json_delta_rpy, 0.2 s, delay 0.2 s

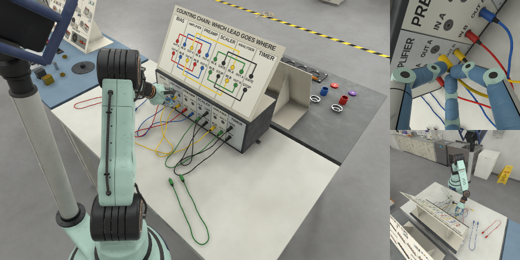R 511 367 130, 69 2 -73, -73 -1 -69, 8, tips 0 -21 147, 8 -3 141, -6 -3 140. Base. Camera -130 -355 925, 52 46 -72, 66 -75 0

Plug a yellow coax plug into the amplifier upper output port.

{"arm": {"position": {"x": 0.2, "y": 0.3, "z": 0.1}, "rotation": {"roll": 0.4, "pitch": -0.2, "yaw": 0.0}, "grip": 0.10}}
